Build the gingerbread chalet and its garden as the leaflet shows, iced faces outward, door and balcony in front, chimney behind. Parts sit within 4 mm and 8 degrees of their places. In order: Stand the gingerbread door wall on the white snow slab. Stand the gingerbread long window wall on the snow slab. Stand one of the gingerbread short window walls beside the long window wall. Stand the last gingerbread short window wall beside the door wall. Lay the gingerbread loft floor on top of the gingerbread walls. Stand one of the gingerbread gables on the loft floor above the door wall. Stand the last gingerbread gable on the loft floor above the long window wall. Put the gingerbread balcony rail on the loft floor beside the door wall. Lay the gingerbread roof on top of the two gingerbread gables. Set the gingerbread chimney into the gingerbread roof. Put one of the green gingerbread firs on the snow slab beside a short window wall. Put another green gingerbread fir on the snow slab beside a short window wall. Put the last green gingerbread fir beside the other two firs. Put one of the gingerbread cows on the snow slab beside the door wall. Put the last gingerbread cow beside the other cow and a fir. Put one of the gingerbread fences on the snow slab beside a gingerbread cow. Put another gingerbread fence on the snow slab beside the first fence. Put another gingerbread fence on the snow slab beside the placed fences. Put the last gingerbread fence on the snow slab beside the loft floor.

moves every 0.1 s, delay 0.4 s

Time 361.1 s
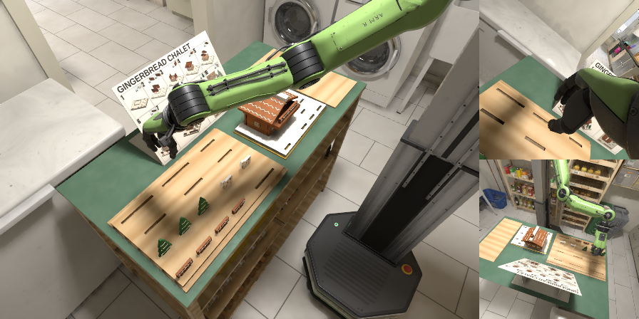C552 R448647378500600504417498556039t515520624i524574625m507574625r490541566e534603404

R523495485496501503500
R520495486495501503500
R517496488495501502500
R513497490496501502500
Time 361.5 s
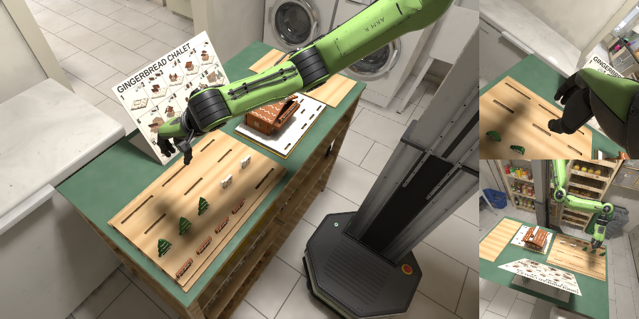C552 R458646371498600500418498558039t515520624i524574625m507574625r490541566e538608406

R509499493497501501500
R504499496
R501500498
hold
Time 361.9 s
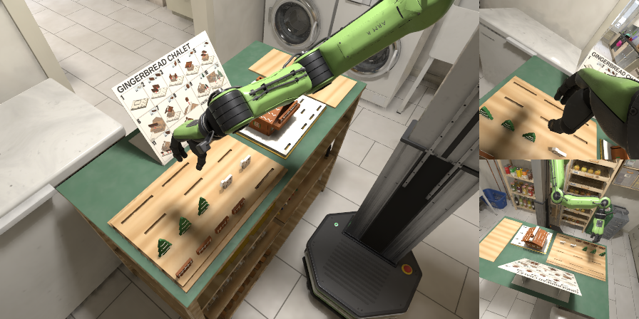C552 R466644366493600494419498559039t515520624i524574625m507574625r490541566e542612409

hold
hold
R501503500e500503501
R501508500e500509501
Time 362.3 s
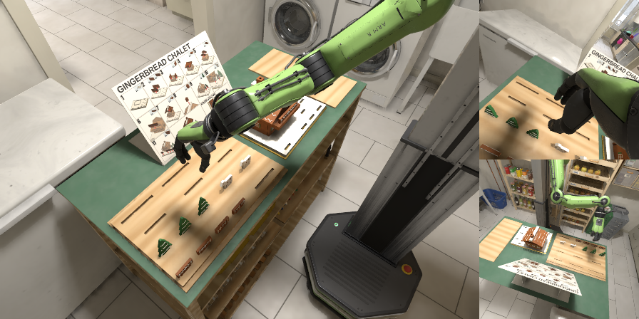C552 R468644365492599492420499560039t515520624i524574625m507574625r490541566e543613410

R500514500e500515501
R499519500e500519500
R500524500e501522500
R500527499e502523501
R500525499e501523500
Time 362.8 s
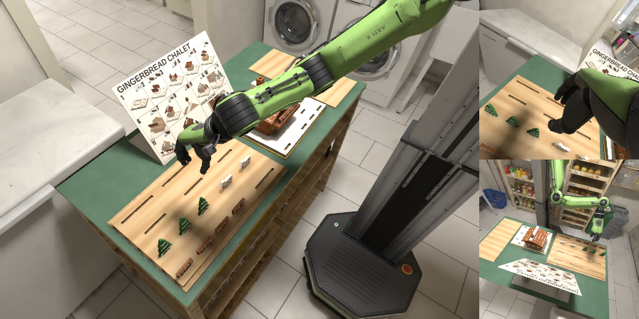C552 R468646365492599492420499560039t515520624i524574625m507574625r490541566e544614410

R500523500e500522500
R501522500e500522501
R501523500e501522501
R500523500e501522501
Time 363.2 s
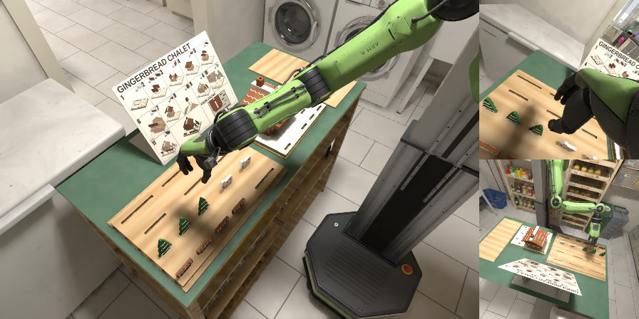C552 R468657365492599492420499560039t515520624i524574625m507574625r490541566e544623410

R500522500e500522500
R500522499e500522500
R500521499e500522500
R500522499e500522500
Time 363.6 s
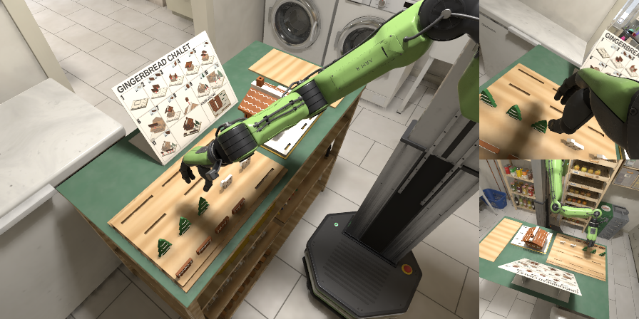C552 R468667365492599492420499560039t515520624i524574625m507574625r490541566e544633410

R500522500e500522501
R500522500e500522501
R500521500e500522501
R501517500e499521500
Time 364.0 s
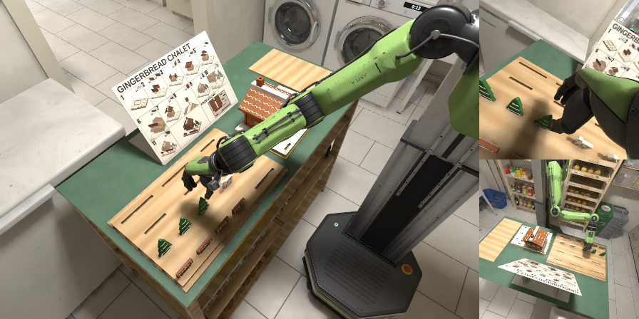C552 R468676365492599492420499560039t515520624i524574625m507574625r490541566e544643410

R501511499e499516500
R500505499
hold
hold
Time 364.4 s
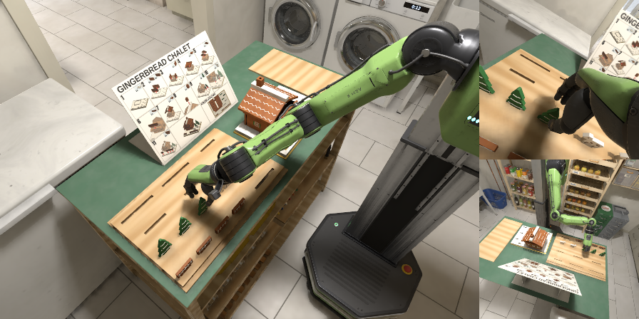C552 R468685365492599492420499560039t515520624i524574625m507574625r490541566e544652410

hold
Rt500503500i500499500m500498500
Rt500505500i500496500m500495500
Rt500505500
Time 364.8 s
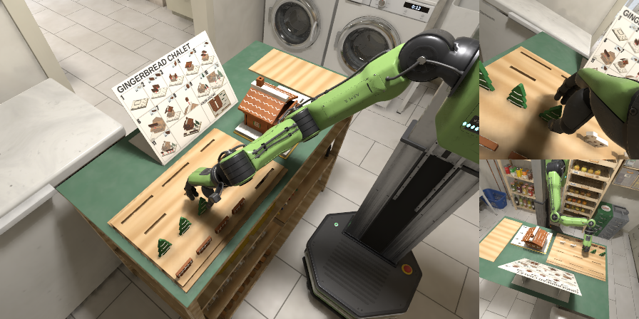C552 R468687365492599492420499560039t515520624i524574625m507574625r490541566e543656410

Rt500504500i500496500m500495500
Rt500504500i500496500m500495500
Rt500504500
Rt500504500i500496500m500495500
Rt500504500i500496500m500495500
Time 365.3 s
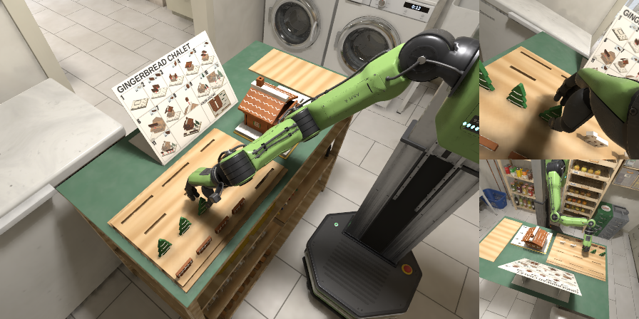C552 R468687365492599492420499560031t515524624i524571625m507570625r490541566e543656410

Rt500504500m500495500
Rt500504500i500496500m500495500
Rt500504500i500496500m500495500
Rt500504500i500496500m500495500
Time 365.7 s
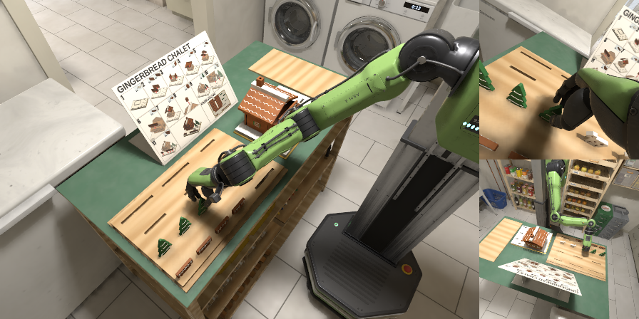C552 R468687365492599492420499560022t515529624i524567625m507565625r490541566e543656410

Rt500504500i500496500m500495500
Rt499505500i500496500m500495500
Rt499500500i500496500m499500500
Ri500496500
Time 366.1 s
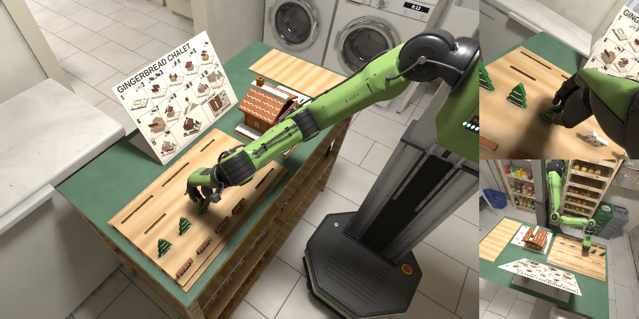C552 R468687365492599492420499560012t515533624i524562625m507558625r490541566e543656410

Ri500496500
Rt500505499i499500500m500498499
Rt501510497i499499499m500495498r500500499
Rt502514496i499498499m500494498r500500497
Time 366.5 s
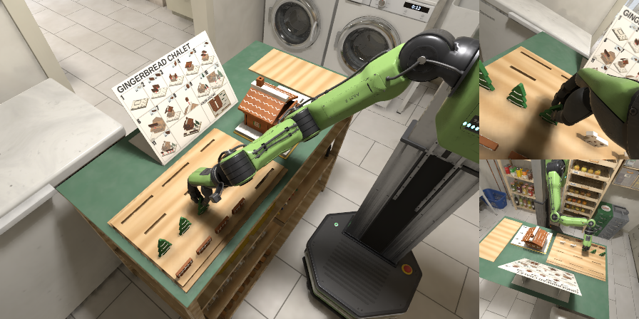C552 R468687365492599492420499560006t515535625i524557625m507555626r490541566e543656410

Rt501512496i499496498
Rt501510497i499495498r500500497
R500498500m500494497r500500497
R500493500e500493501
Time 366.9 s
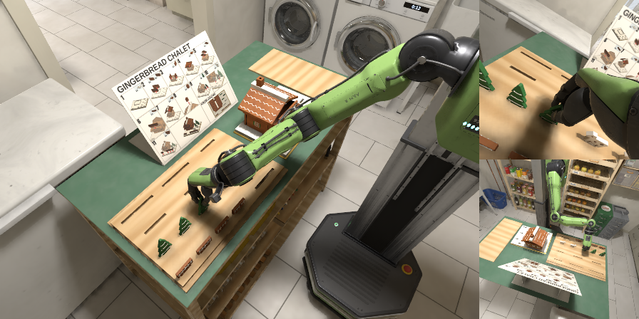C552 R468687365492599492420499560005t515536625i524556625m506555625r490541565e543656410

R500486500r500500497e500486501
R500480500e500481501
R501476500r500501497e500479501
R500472500e499477500
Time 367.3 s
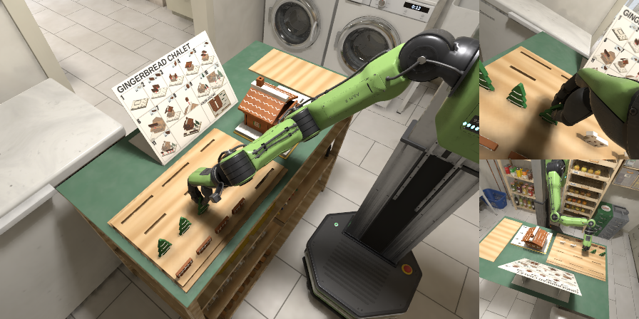C552 R468687365492599492420499560004t515537624i524556625m506555626r490541562e543656410

R500473500e499477500
R500477500r500501499e500478501
R500477500e500478501
R501478501e500478501
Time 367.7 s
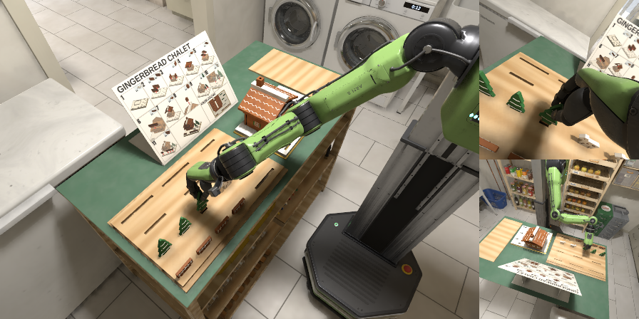C552 R468679365492599492420498560003t515537624i524556625m507555625r490541558e543649410

R501478500e500478501
R500477500e500478501
R500477500e500478500
R500477500e500478501
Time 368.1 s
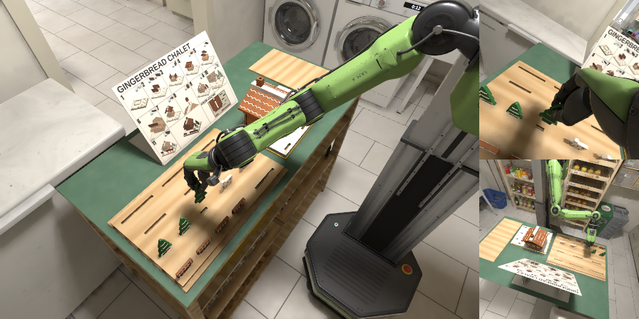C552 R468668365492599492420498560003t515537624i524556625m507555625r490542557e543639410

R500477500e500478501
R500477500e500478501
R500477500e500478501
R500479500e501478501
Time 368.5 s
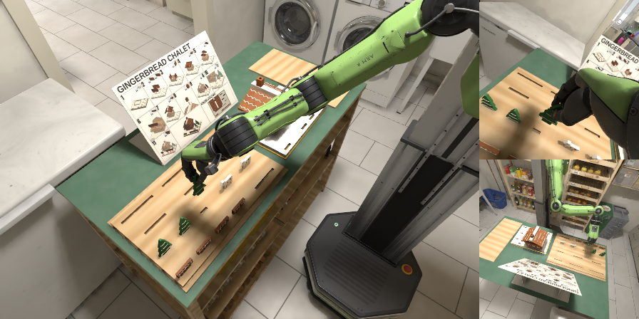C552 R468659365492599492420498560003t515537624i524556625m507555625r490543556e543629410

R500483500e502479501
R501489500e502485501
R501494500
R500498500
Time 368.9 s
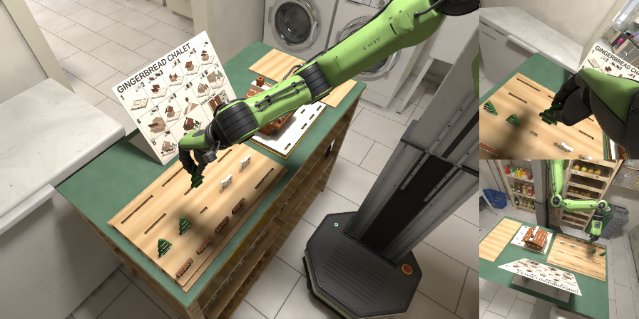C552 R468649365492599492420498560003t515537624i524556625m507555625r490543556e543619410

hold
hold
hold
hold
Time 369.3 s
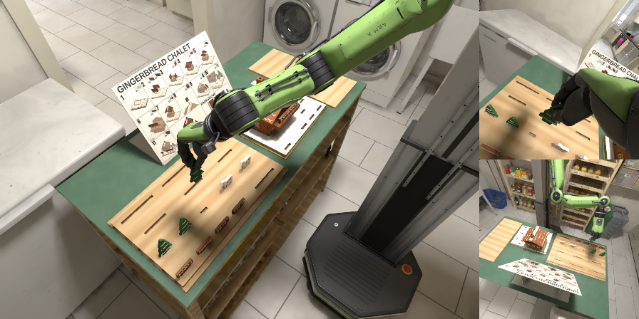C552 R468644365492599492420499560003t515537624i524556625m507555625r490543556e544613410

B497500500
B492500500
B484500500
B477500500
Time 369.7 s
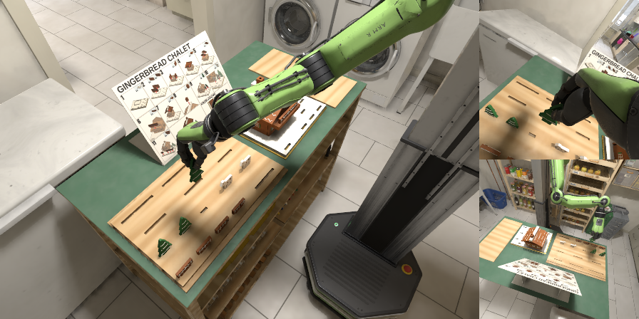C552 R468644365492599492420499560003t515537624i524556625m507555625r490543556e543613410

B470500500
B463500500
B457500500
B451500500
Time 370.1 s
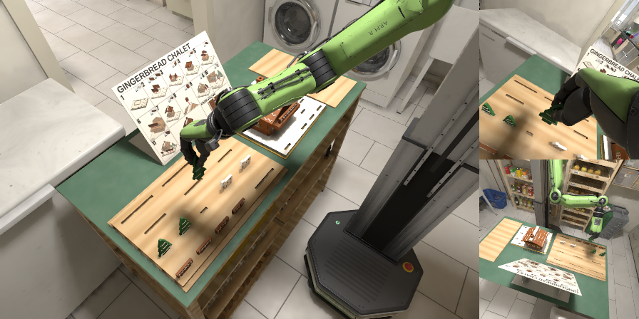C552 R470644368493599492420499560003t515537624i524556625m507555625r490543556e546613412

B446500500
B441500500
Rt500510497i499496499m499493497r500501499 B437500499
B434500499
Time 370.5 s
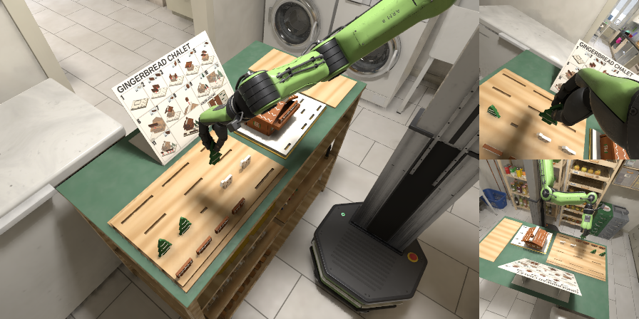C552 R481644381492599492420499560003t515537624i524556625m507555625r490543556e555613424

B431500500
B429500500
B427500500
B427500499
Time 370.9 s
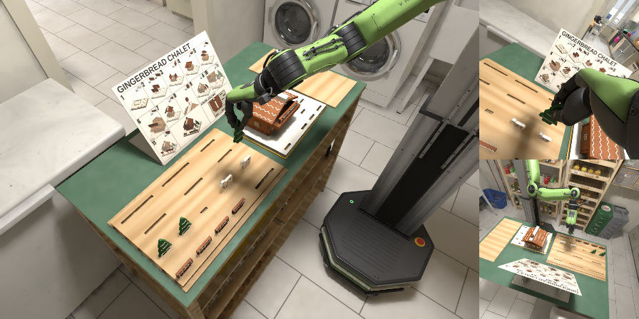C552 R497644401492599492420499560004t515537624i524556625m506555625r490543556e571613443

B426500500
B427500500
B429500500
B432500499
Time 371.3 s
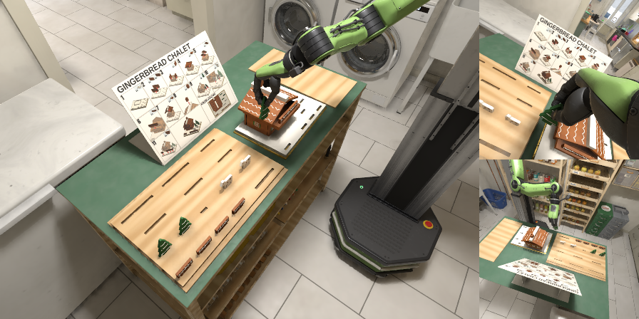C552 R517644425492599492420499560004t515537625i524556625m506554625r490543556e590613467

B434500499
B438500500
B442500500
B447500500
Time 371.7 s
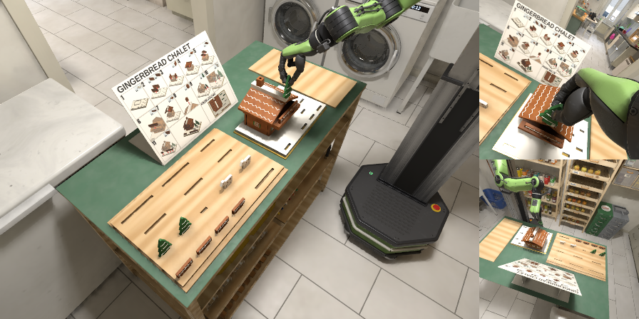C552 R537643449492599492420499560004t515537625i524556625m506554625r490543556e610613491

B452500500
B458500500
B465500500
B471500500
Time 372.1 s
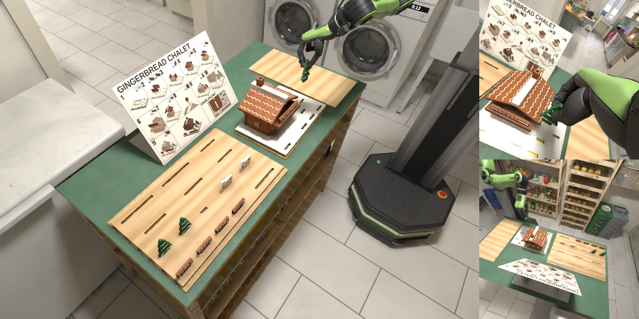C552 R553643470492599492420499560004t515537625i524556625m506554625r490543556e627613512

B478500500
B485500500
B493500500
hold
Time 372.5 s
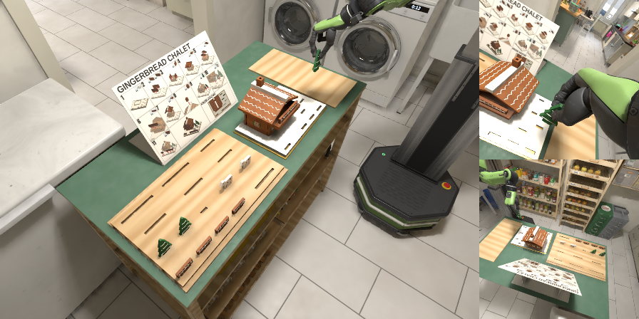C552 R564643483492599492420499560004t515537625i524556625m506554625r490543556e639613526

Rt499509497m500494497
hold
hold
hold
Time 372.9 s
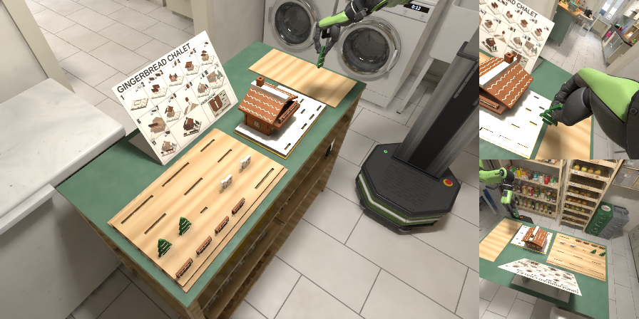C552 R568643487492599492420499560004t515537625i524556625m506554625r490543556e643613532

R497498502501500500500
R492497502502499499500
R488496503503499498500
R485495504503499498500
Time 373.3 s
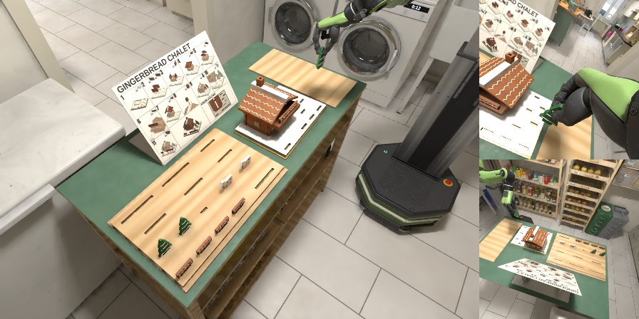C552 R567644487492599492420499560004t515536625i523556625m507554625r490543556e643613532

R480493507503498498500
R477491509504498498500
R476490508503498499500
R475490507502498499500
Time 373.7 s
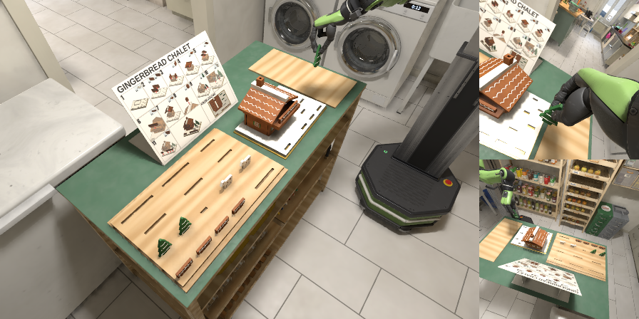C552 R564642488494600495419498559004t515536625i523556625m507554625r490543556e641611530

R475489507
R475488507500499501500
R477488507500498502500
R477487506499498502500
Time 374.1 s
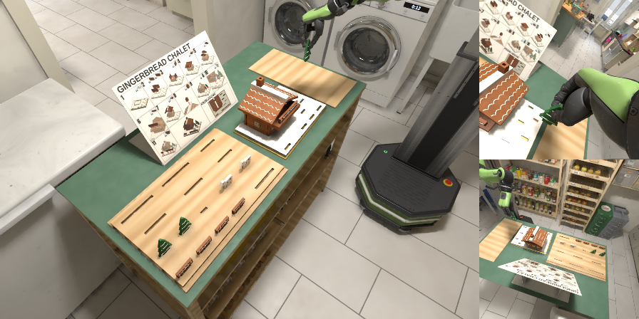C552 R554639491497600499418498557004t515536625i523556625m507554625r490543556e636606526

R477487506498499503500
R478488506498500504500
R481489505498500504500
R483490504498500503500
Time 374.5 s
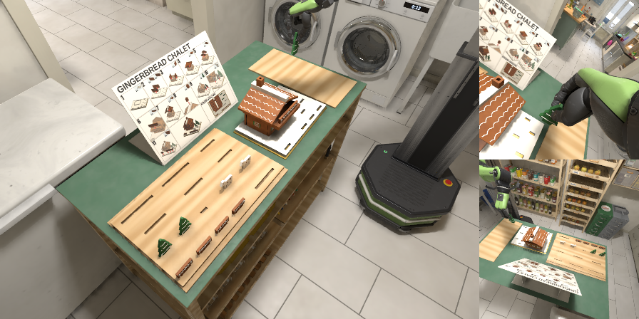C552 R543634494496600500416497555004t515536625i523556625m507554625r490543556e631600523

R488492502498500503500
R492494501
R496497501
R499499501500500501500
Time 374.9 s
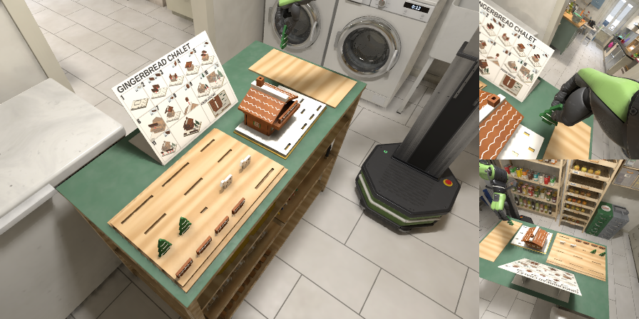C552 R534629496492600496416495554004t515536625i523556625m507554625r490543556e627594520

hold
hold
hold
R500502499
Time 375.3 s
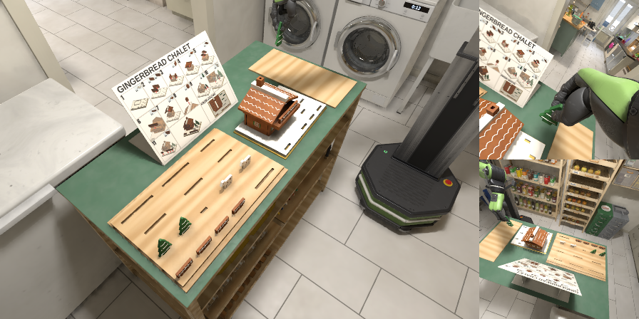C552 R530627497490599495416494554004t515536625i523556625m507554625r490543556e625591519

R500507499e500507499
R500513499e500513499
R500517500e500518500
R500521500e500520500
R500525500e501522500
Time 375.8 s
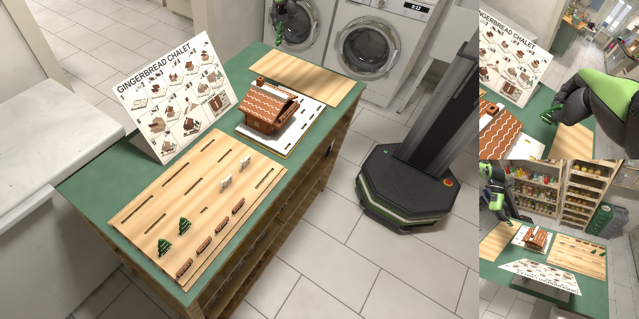C552 R531627497489599495416494554004t515536625i523556625m507554625r490543556e625592520

R500525500e500522499
R500523499e500522500
R500523499e500522500
R500522499e500522500
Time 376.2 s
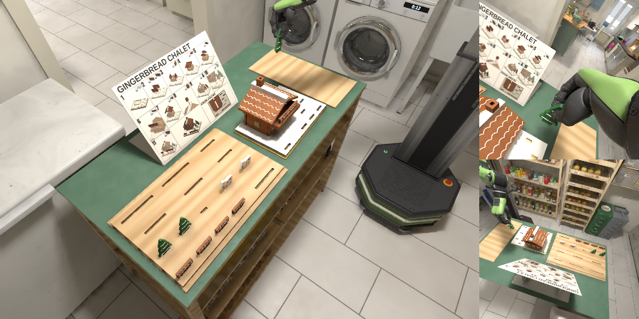C552 R531635497489599495416494554004t515536625i523556625m507554625r490543556e625599520

R500522500e500522500
R501521500e500522500
R501521500e500521500
R500520500e500520500
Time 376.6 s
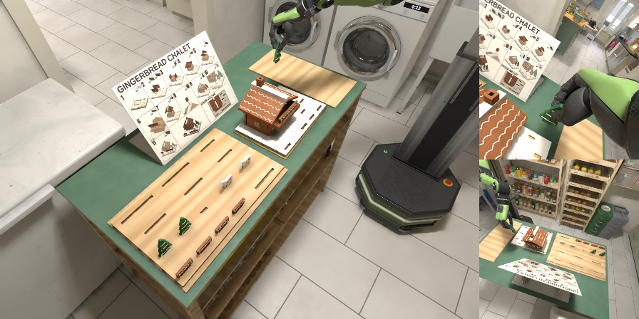C552 R530645496489599494416494554004t515536625i523556625m507554625r490543556e626609519

R500521500e500520499
R500520500e500520500
R500520500t501510497e500520500
R500520499e500520499
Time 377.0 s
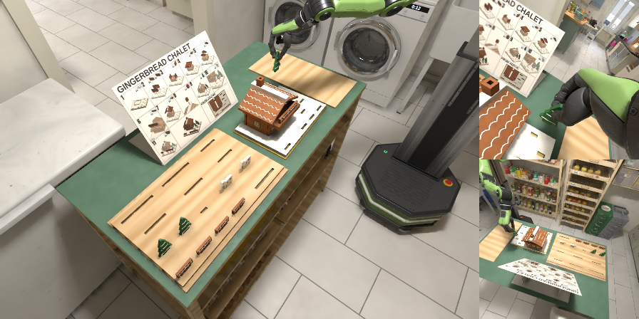C552 R531655497489599494416494554004t515536625i523556625m507554625r490543556e626618520

R500520499e500520499
R500519499e500520500
R500521500e500521500
R500521500e500521500
